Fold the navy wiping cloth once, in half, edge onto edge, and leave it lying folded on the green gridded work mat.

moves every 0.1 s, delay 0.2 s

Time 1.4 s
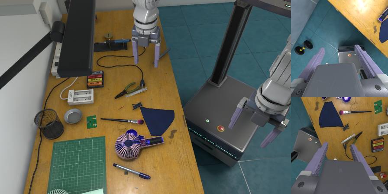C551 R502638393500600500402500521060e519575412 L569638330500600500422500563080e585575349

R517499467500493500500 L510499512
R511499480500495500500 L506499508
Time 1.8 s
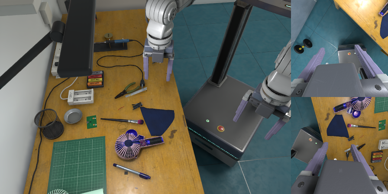C551 R509638380500600501401499511060e524575401 L573638334500600500422500563080e589575354

hold
hold
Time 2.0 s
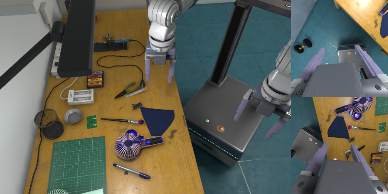C551 R510638379500600500400500510060e525575399 L573638335500600500422500563080e589575354

hold
hold
R500499501
R500499502
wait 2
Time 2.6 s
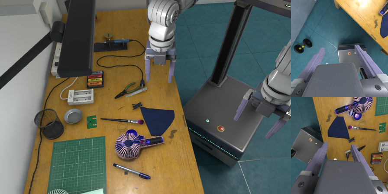C551 R510638379500600500401500510060e525575399 L573638335500600500422500563080e589575354

hold
hold
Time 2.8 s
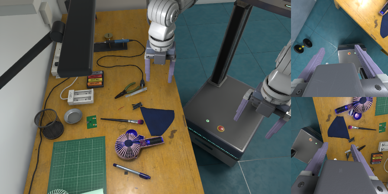C551 R510638379500600500401500510060e525575400 L573638335500600500422500563080e589575354

R500502500 L501502501
R500506500e499508501 L501506501e501508500
R500512500e499513501 L500512500e500513500
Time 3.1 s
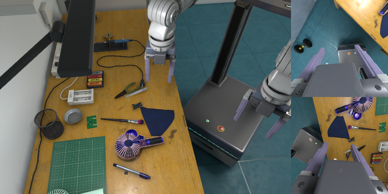C551 R510638379500600500401500510060e525576400 L573638335500600500422500563080e589576354

R500517500e500518501 L500517500e500518500
R501522501e500522501 L500522500e500522500
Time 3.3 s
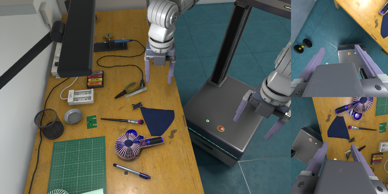C551 R510640379500600500401500510060e525576399 L574640335500600500422500563080e589576354

R501526501e500523501 L501526501e500523500
R501529501e500524501 L500529501e500524500
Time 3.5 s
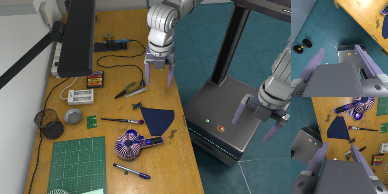C551 R510645379500600500401500510060e525582399 L573645335500600500422500563080e589582354

R500529500e499523500 L500529501e500523500
R500529500e499524500 L500529500e500524500
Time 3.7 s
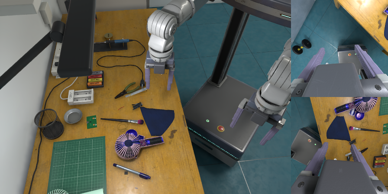C551 R510650379500600500401500510060e525587400 L574650335500600500422500563080e589587354

R500529500e499523500 L501529500e500523500
R500530500e500523501 L501530500e500523500
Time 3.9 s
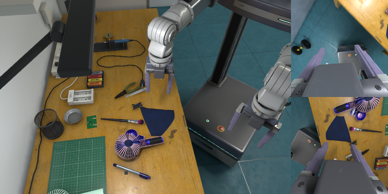C551 R510655379500600500401500510060e525592400 L573655335500600500422500563080e589592354

R500530501e500524501 L500530501e500524500
R501530501e500523501 L500530501e500523500
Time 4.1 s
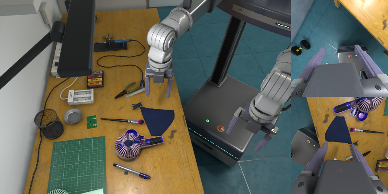C551 R510660379500600500401500510060e525597399 L574660335500600500422500563080e589597354

R501529501e500524501 L500529501e500524500
R501529500e500523500 L500529500e500523500
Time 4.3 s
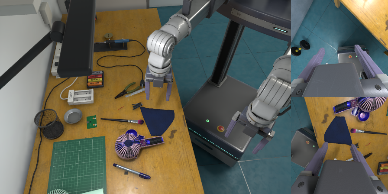C551 R510665379500600500401500510060e525602400 L573665335500600500422500563080e589602354

R500529500e499524500 L500529500e500524500
R500530500e499523500 L501530500e500523500
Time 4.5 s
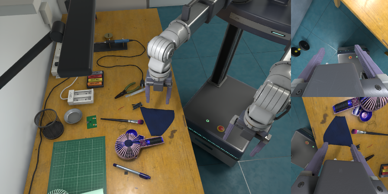C551 R510670379500600500401500510060e525607400 L573670335500600500422500563080e589607354

R500529500e499523501 L501529501e501523500
R500529500e499524501 L501529501e500524500
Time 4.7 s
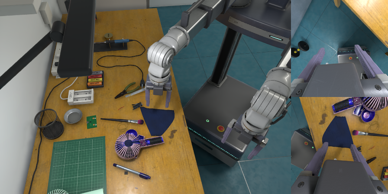C551 R510675379500600500401500510060e525612400 L573675335500600500422500563080e589612354

R500530501e500524501 L500530500e500524500
R500529501e500524501 L500529500e500524500
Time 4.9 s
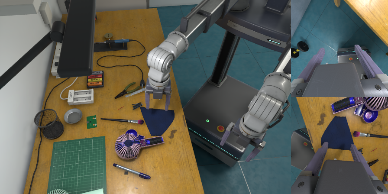C551 R510680379500600500401500510060e525617399 L574680335500600500422500563080e589617354

R501529501e500523501 L500529500e500523500
R501528500e500523501 L500528501e500523500
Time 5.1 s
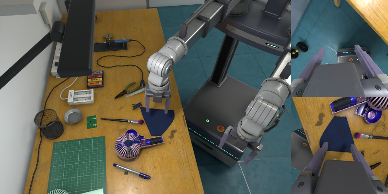C551 R510685379500600500401500510060e525622400 L574685335500600500422500563080e589622354

R501526500e500523500 L500526501e500523500
R500522500e499523500 L500522500e500523500
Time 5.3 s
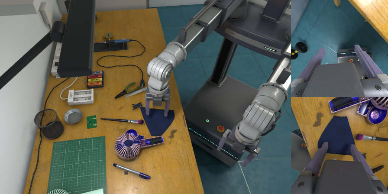C551 R510690379500600500401500510060e525627400 L574690335500600500422500563080e589627354

R500516500e499517501 L500516500e500517500
R500508500e499509501 L501508500e500509500
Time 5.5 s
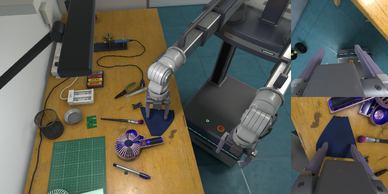C551 R510695379500600500401500510060e525632400 L573695335500600500422500563080e589632354

hold
hold
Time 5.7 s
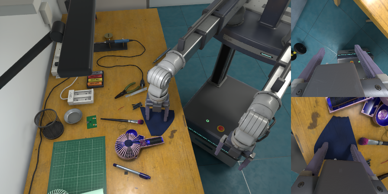C551 R510697379500600500401500510060e525635399 L573697335500600500422500563080e589635354

hold
hold
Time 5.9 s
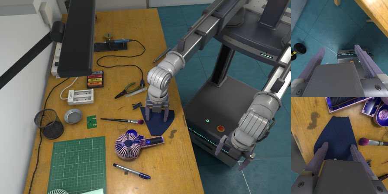C551 R510697379500600500401500510060e525635399 L574697335500600500422500563080e589635354

R502499501499500500500
R504499501
hold
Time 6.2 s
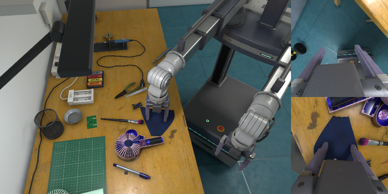C551 R510697379500600500401500510060e525634400 L574697335500600500422500563080e589634354

hold
hold
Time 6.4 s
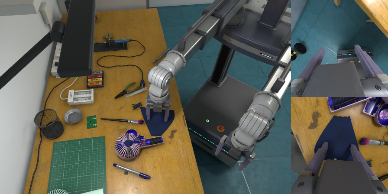C551 R511697379500600499401500510060e526634400 L574697335500600500422500563080e589634354

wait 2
R500500500 L500500501
R500502500 L500502501
R500503500 L500503500
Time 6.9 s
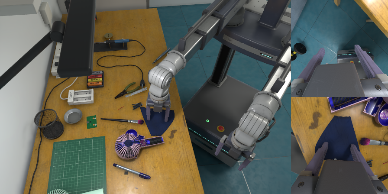C551 R511697379500600499401500510060e526634400 L574697335500600500422500563080e589634354

R500503501 L500503500
R500503501 L500503500
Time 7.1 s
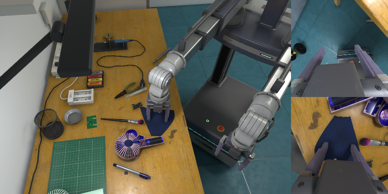C551 R511698379500600499401500510060e525635400 L574698335500600500422500563080e589635354

R501503501 L500503501
R501502500
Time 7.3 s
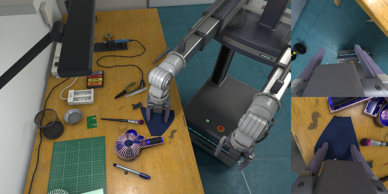C551 R511699379500600499401500510060e525636400 L574699335500600500422500563080e589636354

R500499500 L500499500
hold
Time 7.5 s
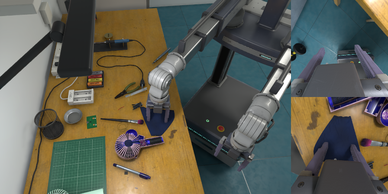C551 R511699379500600499401500510060e525637400 L574699335500600500422500563080e589637354

hold
hold
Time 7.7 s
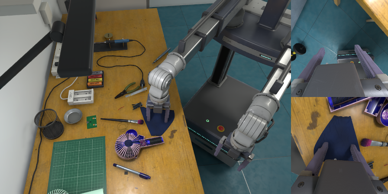C551 R511699379500600499401500510060e525637400 L574699335500600500422500563080e589637354

hold
R500499500500500500460
R500499500500499500490
R500499500500499500490
R500499500500500500490
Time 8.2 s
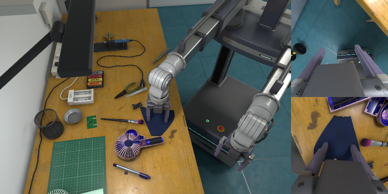C551 R511699379500600499401500510060e525637400 L574699335500600500422500563080e589637354

R500499500500500500490
R500499500500500500490
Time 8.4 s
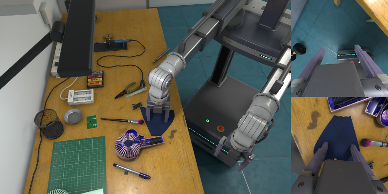C551 R511699379500600499400500509053e525637400 L574699335500600500422500563080e589637354

R500499500500500500490
R500499500500500500490
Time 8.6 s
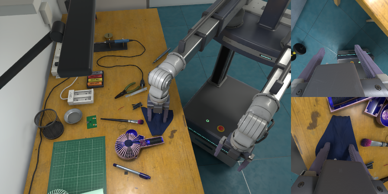C551 R511699379500600500400500509050e525637400 L574699335500600500422500563080e589637354

R500499500500500500490
R500499501500500500490
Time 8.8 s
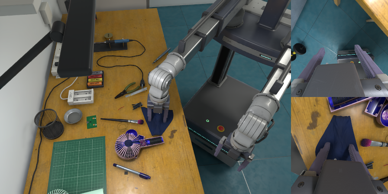C551 R511699379500600500400500510044e525637400 L574699335500600500422500563080e589637354

R500499501500500500490
R500499500500500500490
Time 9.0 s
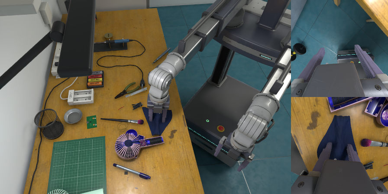C551 R511699379500600500400500509035e525637400 L574699335500600500422500563080e589637354

R500499500500500500490
R501499500500500500490
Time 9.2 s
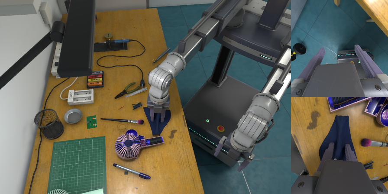C551 R511699380500600500400500509029e525637400 L574699335500600500422500563080e589637354

R501499500500500500490
R500499500500500500494
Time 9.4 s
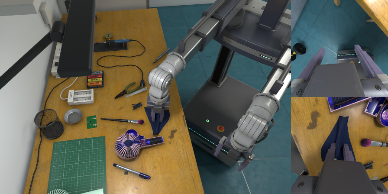C551 R511699380500600500400500509016e525637400 L574699335500600500422500563080e589637354

R500499500500500500495
hold
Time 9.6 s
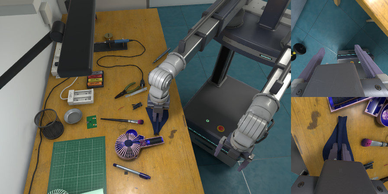C551 R511699380500600500400500509007e526637400 L574699335500600500422500563080e589637354

hold
hold
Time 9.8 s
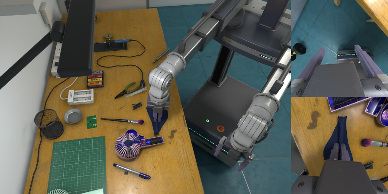C551 R511699380500600500400500509005e526637400 L574699335500600500422500563080e589637354

R500499500500500500490
hold
hold
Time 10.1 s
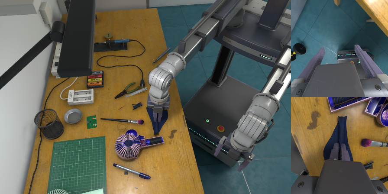C551 R511699379500600500400500509003e526637400 L574699335500600500422500563080e589637354

hold
R500499500501500507500
R500497500502499515500
R499494500502498520500
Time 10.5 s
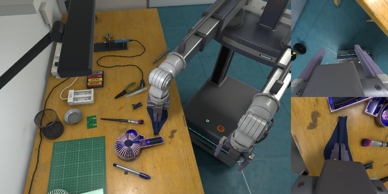C551 R511699379500600500400500509003e526637400 L574699335500600500422500563080e589637354

R498491499502498521500
R498488499501497520500
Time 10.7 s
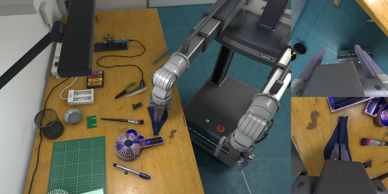C551 R511699379487599501401487508003e534637400 L574699335500600500422500563080e589637354

R498485499501495520500
R495483498501493519500
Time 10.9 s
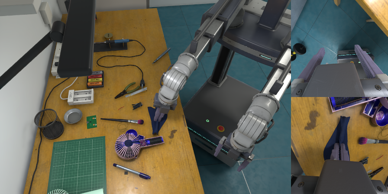C551 R510697379473596502404473507003e541637400 L573699335500600500422500563080e589637354

R492481496500491519500
R489481494499489517500
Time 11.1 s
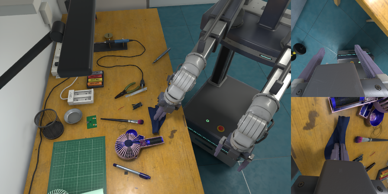C551 R510694379460592501408460503003e547637401 L573699335500600500422500563080e589637354

R488480493499488516500
R486480491499486515500
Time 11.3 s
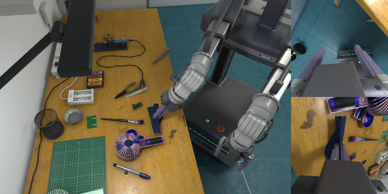C551 R508691378449586498414449497003e551637402 L573699335500600500422500563080e589637354

R484480490498485514500
R481479490497485513500
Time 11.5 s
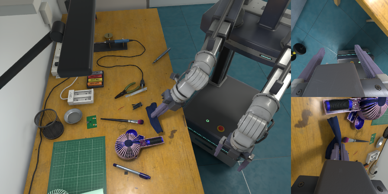C551 R505687376441580492420440490003e553637404 L573699335500600500422500563080e589637354

R479479489496484513500
R478478488496484512500
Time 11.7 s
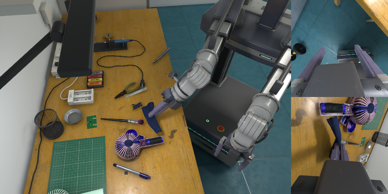C551 R502683374435574485428433483003e553637407 L574699335500600500422500563080e589637354

R476479487495484511500
R473479485495484511500
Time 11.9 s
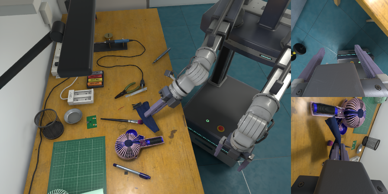C551 R498679371431568475436427477003e552637410 L574699335500600500422500563080e589637354

R470479482494483510500
R465480479494483509500
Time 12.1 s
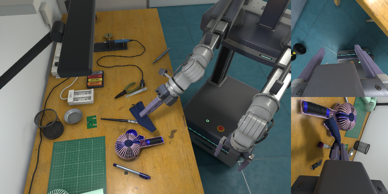C551 R493675369429562465445421473003e548637413 L574699335500600500422500563080e589637354

R460482477495483508500
R459487477496485505500
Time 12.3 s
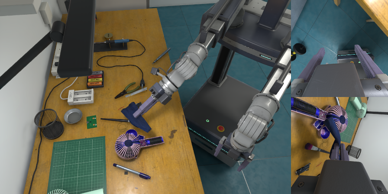C551 R486672365430556454453417470003e541637414 L574699335500600500422500563080e589637354

R460492477498488503500
R462496478499491501500
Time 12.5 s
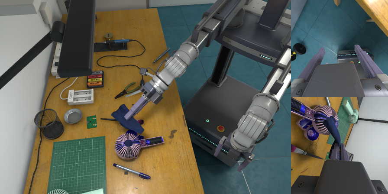C551 R478669360434551445461414468003e532637414 L573699335500600500422500563080e589637354

R464498479500493500500
R465500480501494500500
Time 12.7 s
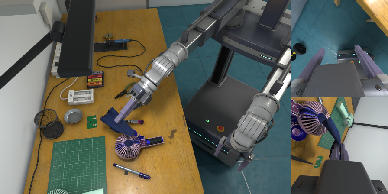C551 R470667355438549439465413466003e522637411 L573699335500600500422500563080e589637354

R467501480501495499500
R468502481501496499500
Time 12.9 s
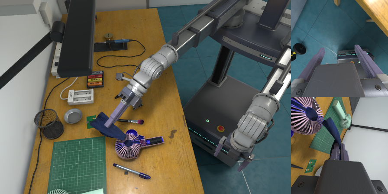C551 R462668351441549436466413464003e514637408 L573699335500600500422500563080e589637354

R468503482502496499500
R469504482502496499500
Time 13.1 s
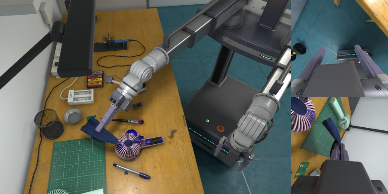C551 R457668347442550435467413463003e510637406 L573699335500600500422500563080e589637354

R469504482502497498500
R470505482502498498500
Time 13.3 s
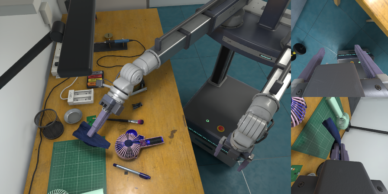C551 R449669343445551434467414460003e499637401 L573699335500600500422500563080e589637354

R471505484503499498500
R477504487503499498500
